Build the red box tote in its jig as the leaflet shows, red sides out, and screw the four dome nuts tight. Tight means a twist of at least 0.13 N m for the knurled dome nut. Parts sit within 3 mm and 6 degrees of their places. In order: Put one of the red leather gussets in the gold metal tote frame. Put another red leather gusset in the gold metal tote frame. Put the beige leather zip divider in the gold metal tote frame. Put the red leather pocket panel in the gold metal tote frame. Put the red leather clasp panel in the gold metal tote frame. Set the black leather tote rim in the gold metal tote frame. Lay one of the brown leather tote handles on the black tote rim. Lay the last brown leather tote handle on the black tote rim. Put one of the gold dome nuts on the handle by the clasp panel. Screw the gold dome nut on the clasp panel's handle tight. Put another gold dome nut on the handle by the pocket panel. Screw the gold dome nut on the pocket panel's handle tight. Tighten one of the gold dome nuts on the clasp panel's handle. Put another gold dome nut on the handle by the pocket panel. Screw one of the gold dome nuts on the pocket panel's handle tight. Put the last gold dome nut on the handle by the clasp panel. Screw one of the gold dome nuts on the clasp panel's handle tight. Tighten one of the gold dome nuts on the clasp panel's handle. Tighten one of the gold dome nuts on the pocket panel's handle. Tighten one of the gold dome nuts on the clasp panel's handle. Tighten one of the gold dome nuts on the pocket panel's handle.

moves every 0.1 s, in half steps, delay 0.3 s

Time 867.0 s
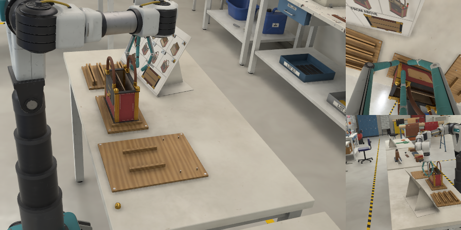C531 R479691649495600497514498401028t500480700i518510700m482510699e495607564

R474464498
R463476492
R457486489500498500500
R453496485498486500500
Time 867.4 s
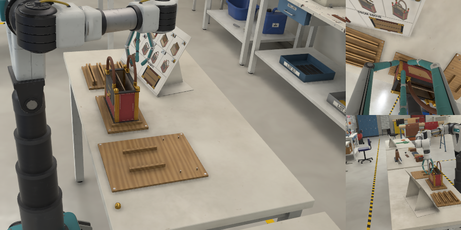C531 R478684650495600497514498401029t500480700i518510700m482510699e495603565

R453502485498470500500
R457508483498456500500
R465512484500448500500
R475516486500444500500
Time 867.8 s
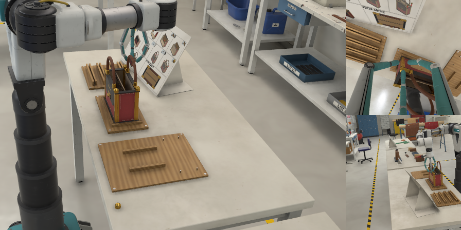C531 R472681648495600497516498401029t500480700i518510700m482510699e495602565

R485518489500442500500
R491516491500440500500
R496512494500444500500
R496512496500460500500
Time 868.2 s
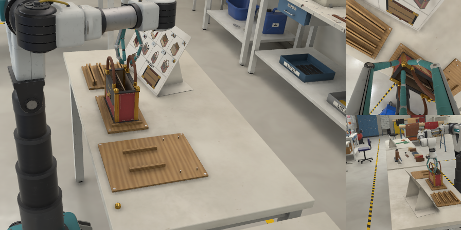C531 R466683646496600496541498409029t500480700i518510700m482510699e495602565

R496514498
R496514500
R498512500
hold
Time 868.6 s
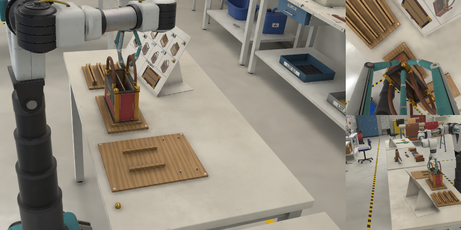C531 R464686646498600495567498426029t500480700i518510700m482510699e495603565

hold
hold
hold
Rt500501500i499500500
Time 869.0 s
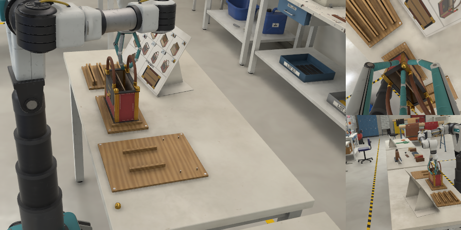C531 R464688646498600495569498428029t500480700i518510700m482510699e495604565

Rt500505499i494496498m506497499
Rt500502500i498499500m502500500
Rt500505500i496498500m504498500
R498500500500502498500i497499501m503498501
Rt500505500i496498500
Rt500501500i499499500m501500500
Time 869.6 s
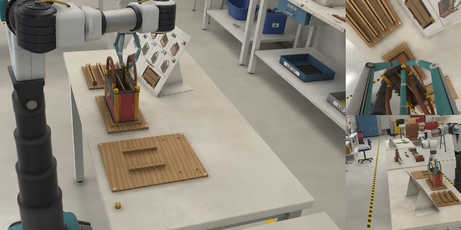C531 R464688645498600495569498428021t500483699i515508699m485508699e495604565

R496498500500502500500t500504499i494497498m505498498
Rt500504498i493496497m506497497
R498498500500502500500t500505498i492495497
Rt500505498i491494496m507497497
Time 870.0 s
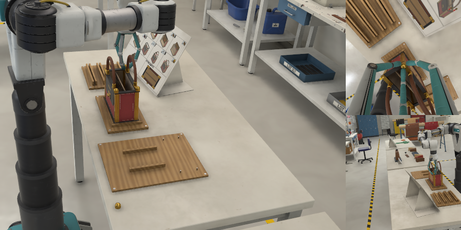C531 R465688646499600495569497427016t500486700i513508700m487507700e495604565

Rm507498498
hold
Rm507499498
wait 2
Rt500508497i488493495m511497496
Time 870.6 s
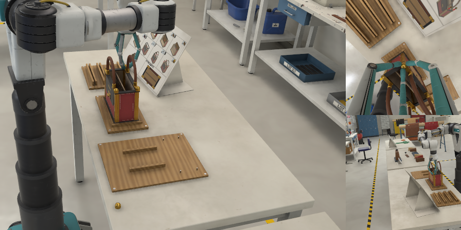C531 R465688646498600495568497426014t500488699i513507699m488505699e495604565

R498498500500504500500t500509497i486492495m512496496
R498498500500520498500m513496496
R498498500500534498500
R496498500500532498500
R498498500500520498500
Ri486492494m511495496
R498498500
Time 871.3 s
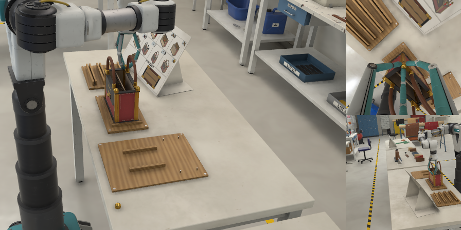C531 R465688645498600495559497419013t500488698i512507699m490506699e495604565

hold
hold
R498498500500520498500
R496498500500536498500
R496498500500534498500
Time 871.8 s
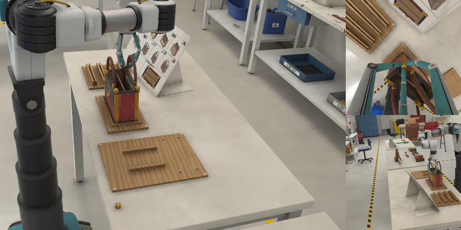C531 R465689645499600495554496416013t500488698i513507699m490507698e495604565

Ri484494494m508493496
R498498500
Rt500509497i481494493m508491496
Rt500511496i479493492m510490495
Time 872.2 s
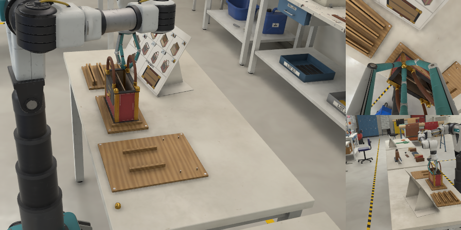C531 R465688645499600495541496409013t500488698i514506699m492508698e495604565

Rt500513495i477492491m512489494
R498498500500512498500i476492491m513488494
R498498500500530498500
R498498500502536496500m512487494
R498498500502528498500
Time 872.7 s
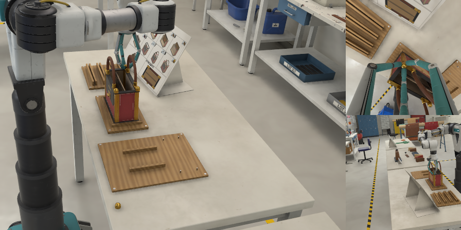C531 R465689645499600495540496408012t500489698i514506699m492507698e495604565

hold
Rt501512496i475494491
R496498498t501512496m515490493
hold
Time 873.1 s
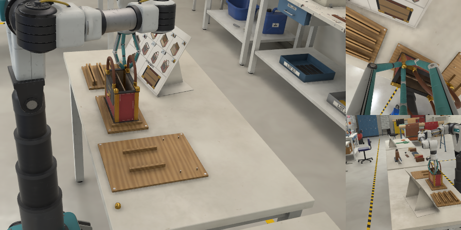C531 R466688645499600496524496403012t500489698i513505699m490505698e495604565

R496498498498502500500
R496498498500518498500e500510500
R496498498500534498500
R496498498500534498500t501512496i476496491m515490493
hold
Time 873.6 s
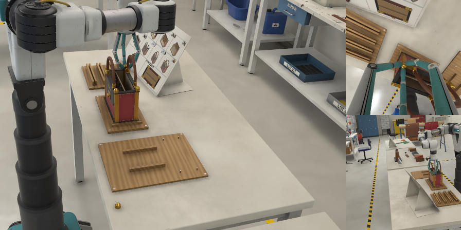C531 R466688645499600496523496403012t500489698i513505699m490505698e495604565

Rt501512496i475498491m514489493
hold
hold
R498500498500518498500t501511496i474499491m514487493
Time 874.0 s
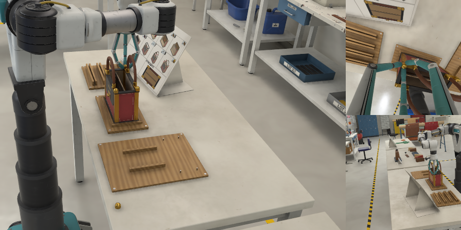C531 R466688644500600496507496400011t500490698i514505699m491507698e495606565

R498500496500534498500
R498500496500534498500
R496498496500522498500t501511497i473501491
Rt501511497m513486493
Rt501511496
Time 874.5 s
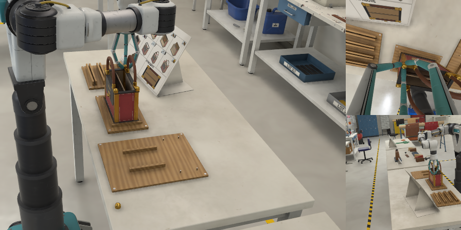C531 R466689644500600496500496400012t500490698i514504699m490507698e495606565

Rt501511496m513484493
Rt501511496
Rt501505498i487498496m507492497
Rt500500501i500500501m501500500
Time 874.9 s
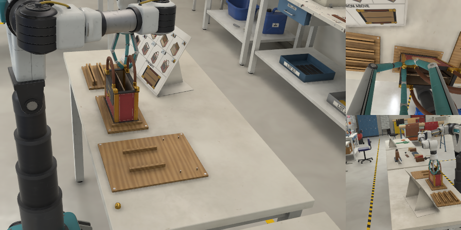C531 R466688644500600496491496401012t500490698i514504699m491508698e495605565

Rt500499500i501501500m499501500
Rt500499500i501502500m498501500
Rt500499499i500503499m497501500
Rt500498500i501503500m497501500
Rt500492500i505506500m493503500
Rt500490501i504506501m493502501
Ri502505500m494502501
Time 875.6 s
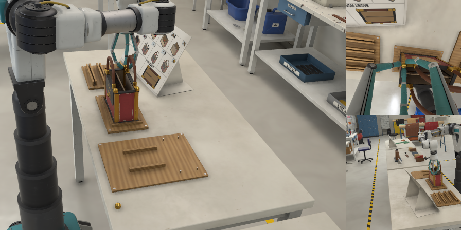C531 R466688644500600496490496401017t500487698i517504699m489509699e495605565

Rt500498501
hold
hold
R498490500
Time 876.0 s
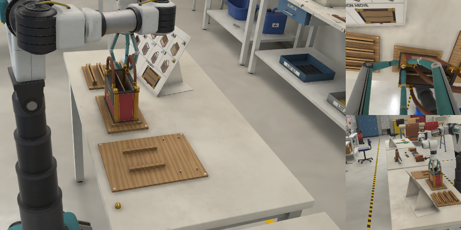C531 R466688643500600496490496401032t500477699i521511700m482511699e495606565

R498480502
R498464504
R498454506
R498454506
R498460504
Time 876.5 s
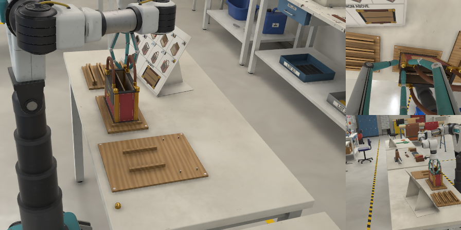C531 R466687644500600496490496401032t500477700i520511699m481512700e495605565

R498462502
R498454504
R496438504
R496422504
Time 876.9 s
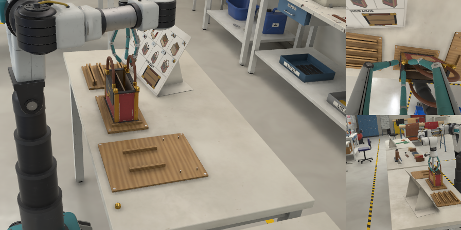C531 R466680644500600496490496401032t500478700i520511699m481512700e495601566

R498408496
R501400486
R505408462
R510422437t500503500i498499500m502498500
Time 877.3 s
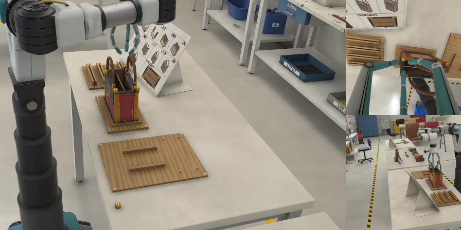C531 R466670645500600496490496401032t500478700i520511699m481512700e495597566

R512448413t500503499i497498499m504497499
R515470397t500507498i491495498m509494497
R517488391500502500500t500501500i500500501m501500500
R517498389500504500500t500504499i497498499m504498499
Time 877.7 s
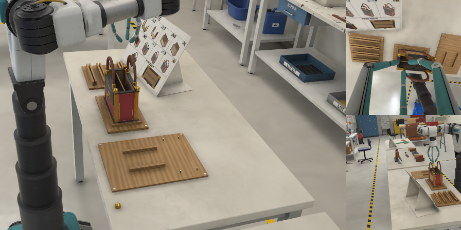C531 R467656639500600496490496401030t500479700i519511699m482511699e497589562

R515502389500508500500t500497501i503502501m495503502
R515502391498510500500
R515502391498512500500m496502501
R517502391498512500500i501501501
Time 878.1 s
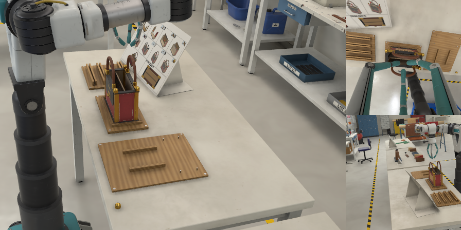C531 R471654621501600497489497401020t500483698i515508698m487508698e506587547

R517506391500512500500
R515508391500512500500
R515514391500512500500
R513520393500512500500
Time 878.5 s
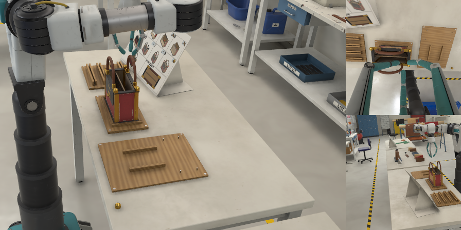C531 R474655603501600498483498402027t500480699i517510699m483510699e512588531

R513528395500512500500
R511534397500512500500
R511540397500512500500
R509544399500512500500
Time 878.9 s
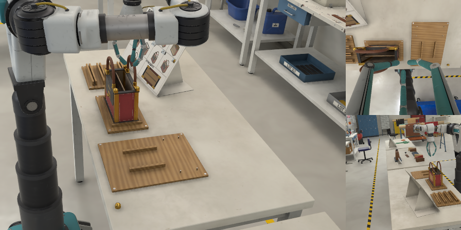C531 R477657585501600499476499403027t500480699i517510700m483510699e516591513

R509548401500512500500
R507550401500510500500
R507552401500510500500
R507552401500512500500e459522370
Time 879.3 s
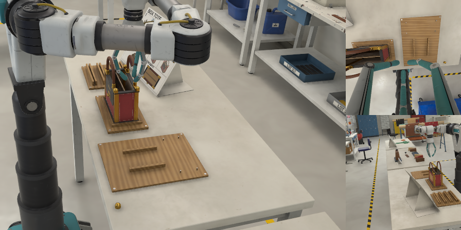C531 R479664568500600500470500405027t500480699i517510700m483510699e516595494

R507552403500512500500
R509550403502512500500
R509550403502512500500
R509550401502512500500
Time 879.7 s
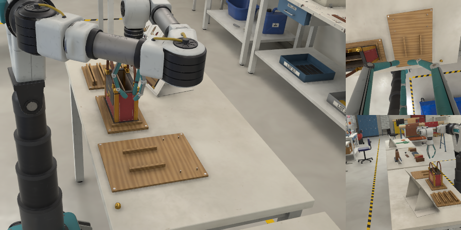C531 R481673552500600500464500407027t500480699i517510700m483510699e512600475

R507548403500512500500
R507548403500512498500
R503548404500512498500
R499548402500512498500
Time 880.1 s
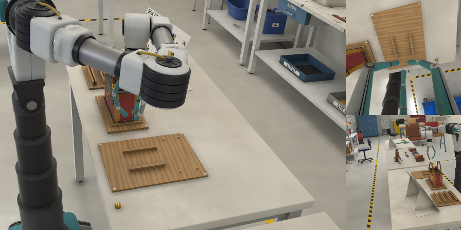C531 R483681536500600501458501409027t500480699i517510700m483510699e502603454

R495546400502510500500
R491546400502510500500
R485544399502510500500
R481544399500510500500e366476419
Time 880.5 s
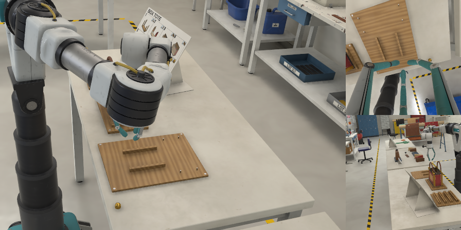C531 R484690520501600502451502413027t500480699i517510700m483510699e487604436

R479544401500508498500
R477546401
R480552407e382470452
R480560413
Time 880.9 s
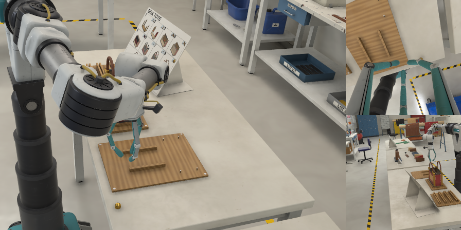C531 R482697503501600503447503415027t500480699i517510700m483510699e467600421

R483568431
R487572449
R492566468
R495558482
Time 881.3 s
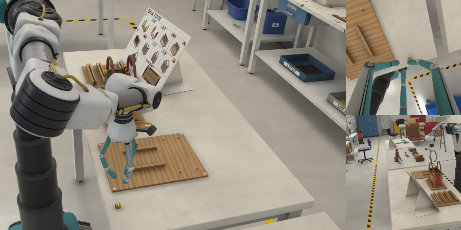C531 R479706488501600503446503416027t500480699i517510700m483510699e449596413

R495546492
R496532500
R498518502
hold
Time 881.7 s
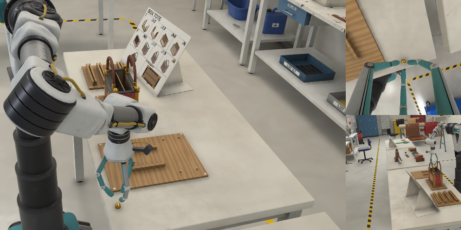C531 R478717482501600503446503416027t500480699i517510700m483510699e447595412

hold
hold
hold
hold
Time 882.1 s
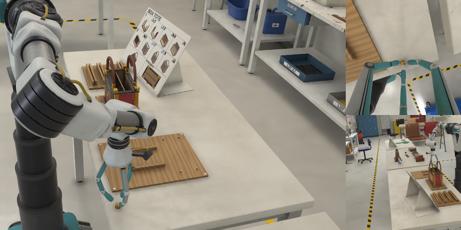C531 R478720482501600503446503416027t500480699i517510700m483510699e450596413

R498498504
hold
R500498504
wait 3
R496506502
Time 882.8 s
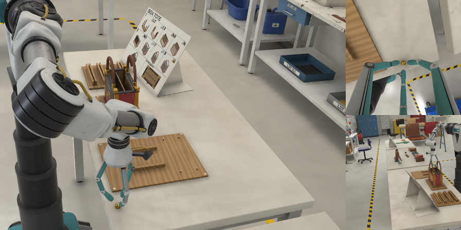C531 R478720482501600503446503416027t500480699i517510700m483510699e451596413

R494512504
R494518504
R496520504
R496522504
R496522502
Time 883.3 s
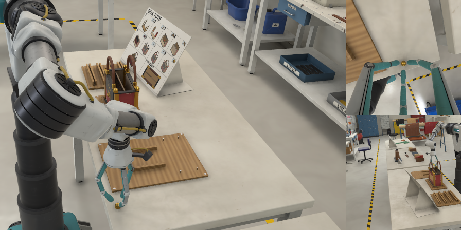C531 R478722482501600503446503416027t500480699i517510700m483510699e451597414

R496518502
R498512502
R498506502
hold
